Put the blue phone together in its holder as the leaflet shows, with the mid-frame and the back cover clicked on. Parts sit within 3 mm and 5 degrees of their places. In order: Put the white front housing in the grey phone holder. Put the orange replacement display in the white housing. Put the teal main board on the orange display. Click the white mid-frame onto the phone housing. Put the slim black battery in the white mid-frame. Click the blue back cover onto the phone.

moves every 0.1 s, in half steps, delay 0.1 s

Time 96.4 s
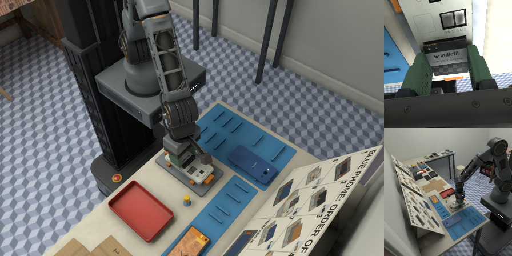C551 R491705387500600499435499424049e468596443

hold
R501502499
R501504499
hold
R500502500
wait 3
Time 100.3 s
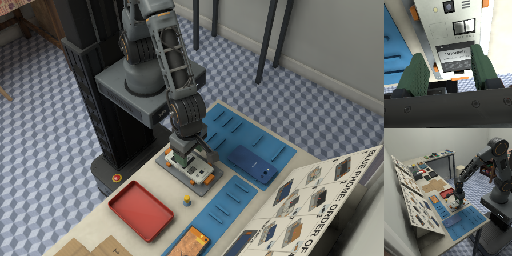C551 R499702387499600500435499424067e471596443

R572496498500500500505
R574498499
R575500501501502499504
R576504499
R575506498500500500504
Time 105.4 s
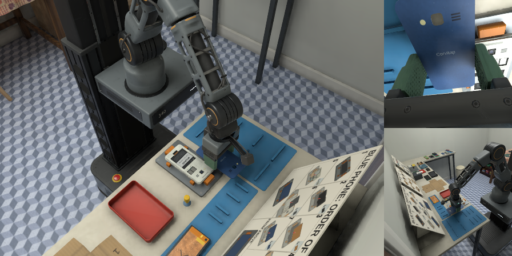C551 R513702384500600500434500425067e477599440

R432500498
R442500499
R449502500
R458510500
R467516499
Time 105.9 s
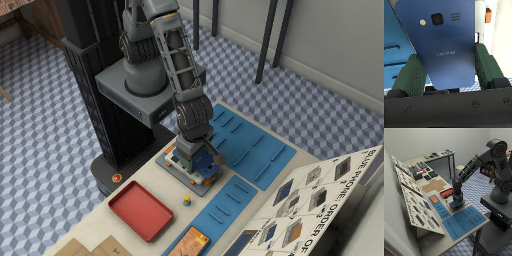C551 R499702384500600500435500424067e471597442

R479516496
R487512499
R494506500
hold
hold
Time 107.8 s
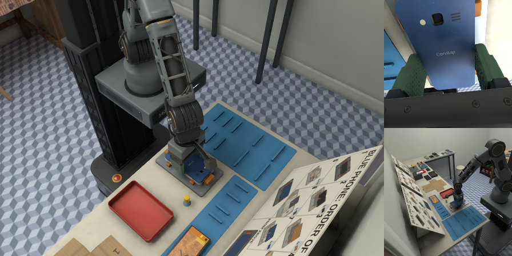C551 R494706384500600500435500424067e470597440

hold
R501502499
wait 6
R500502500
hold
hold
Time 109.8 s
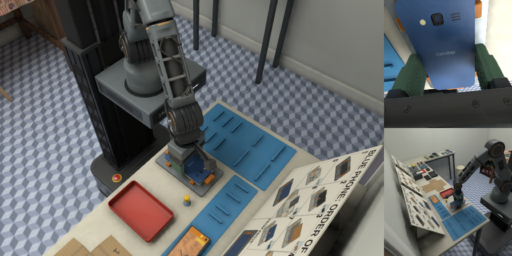C551 R494707384500600500434500424067e471598439

R500504500
hold
R500506500
hold
R500508500
hold
R499506499501500501504
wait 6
R500504500
R500502500
R500500500
R500496500
R499494499
R499494499500500500500
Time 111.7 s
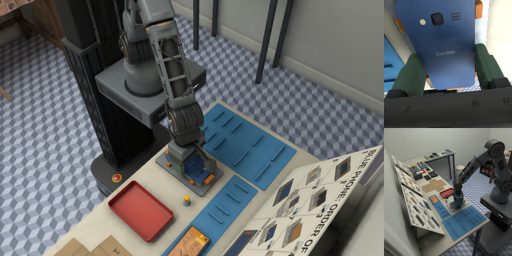C551 R494707384499600500434499424067e471598439

R500496500
hold
hold
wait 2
R500502500
hold
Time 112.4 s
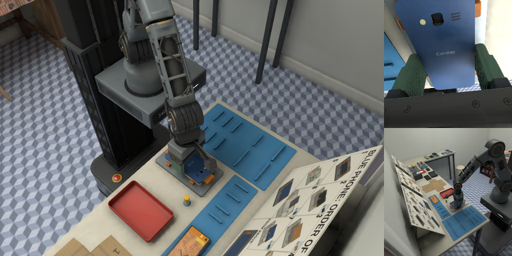C551 R495707384500600500435499424067e471597439

R499502501
R500502503
R500502500
hold
hold
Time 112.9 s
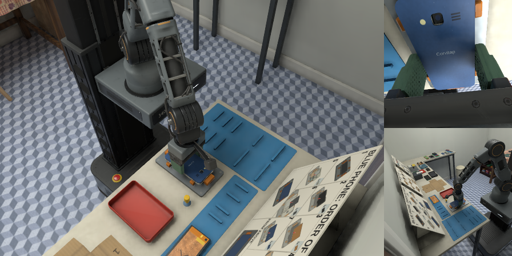C551 R494707384500600500435499424067e471598439

R500502500
hold
R500504500
hold
R500504500
hold
R500506500
hold
hold
hold
R501504501
R501502501
R500500500
hold
R500498500
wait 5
R500498500500500500527
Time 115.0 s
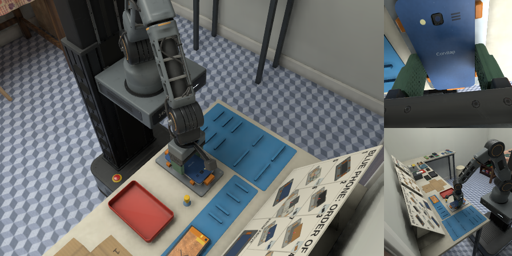C551 R495707384500600499435499424067e471598439

hold
hold
hold
hold
hold
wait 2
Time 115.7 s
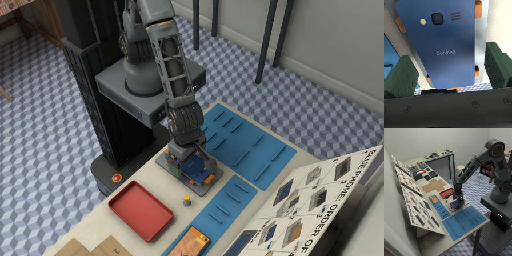C551 R495707384500600499435499424094e471598439

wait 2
R499492501
R499482501
R496470501
R494460503
R490454507
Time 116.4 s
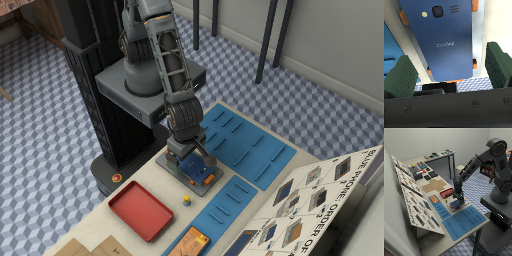C551 R494701384500600499435499424094e469596443

R483450511
R475450517
R465450524
R458454531
R455458534
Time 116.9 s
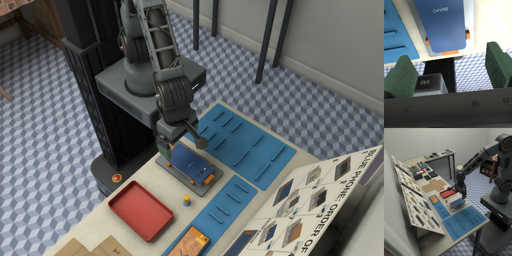C551 R487689389500600499434499424094e464592453

R454466536
R456476533
R466486523
R477492514
R489496509
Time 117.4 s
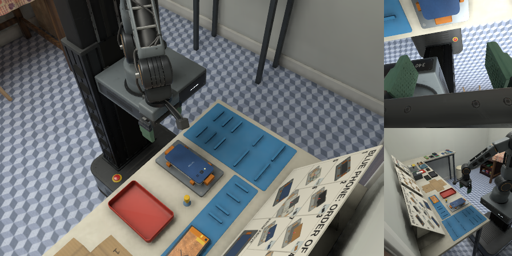C551 R476682397500600499435499424094e458590468

hold
hold
hold
hold
hold
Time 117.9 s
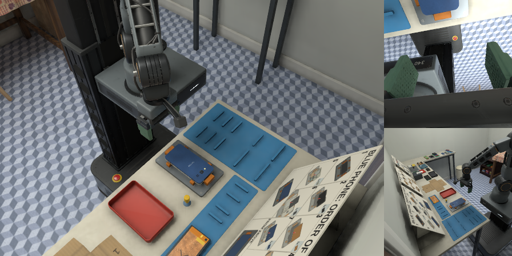C551 R476682398500600499435499424094e458590469

hold
hold
hold
hold
hold
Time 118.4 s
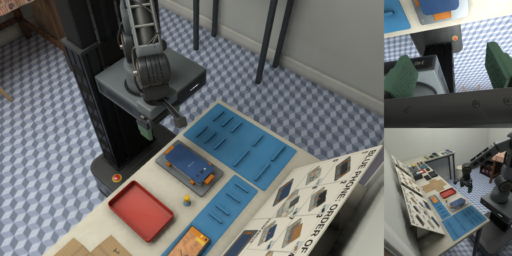C551 R476682398500600499435499424094e458590469

done
